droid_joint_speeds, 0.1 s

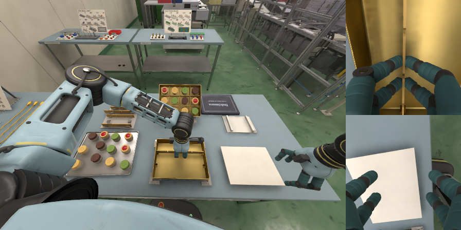R joints 80 94 -86 129 87 -85 -150, 346 -363 972, 0 0 -100, -100 -8 0, 70, tips 19 -43 131, 19 43 131, -19 43 131, -19 -43 131. L joints 95 24 -115 115 84 -67 106, 353 42 889, 0 0 -100, -97 -24 0, 0, tips 19 7 130, 19 -6 131, -19 -6 131, -19 7 131. Torso joints 733. Base. Head 15 50. Camera 127 18 1429, 62 17 -77, 26 -97 0

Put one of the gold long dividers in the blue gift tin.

[0.06, 0.01, 0.05, 0.01, 0.07, -0.09, -0.01, 0.38, 0.000, 0.000, 0.000, 0.000, 0.000, 0.000, 0.000, 0.000, 0.000, 0.000, 0.000, 0.000, 0.05, 0.03, 0.06, 0.05, 0.06, -0.06, -0.01, 1.00, 0.000, 0.000, 0.000, 0.000, 0.000, 0.000, 0.000, 0.000, 0.000, 0.000, 0.000, 0.000, -0.033, 0.000, 0.000, 0.00, 0.00, 0.00]
